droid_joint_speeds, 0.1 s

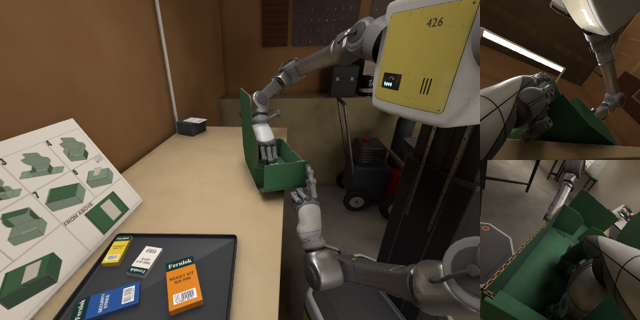R joints 24 71 -50 109 -79 50 113, 408 -249 869, 0 0 -100, 1 100 0, 61, tips 12 12 134, 25 89 135, 6 90 135, -12 90 131. L joints 26 27 -91 75 25 80 8, 371 -49 853, 4 -100 5, 0 -5 -100, 0, tips 31 -108 97, 29 -155 104, 6 -37 82, -11 -34 77. Torso joints 785. Camera 636 527 1263, -14 -89 -43, -98 17 -4

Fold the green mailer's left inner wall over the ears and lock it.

[0.00, 0.00, 0.00, 0.00, 0.00, 0.00, 0.00, 0.42, 0.000, 0.000, 0.000, 0.000, -0.001, 0.011, 0.000, 0.000, 0.000, 0.000, 0.000, 0.000, 0.02, 0.07, 0.01, 0.17, 0.00, -0.20, 0.01, 1.00, 0.000, 0.000, 0.000, 0.000, 0.000, 0.000, 0.000, 0.000, 0.000, 0.000, 0.000, 0.000, 0.000]
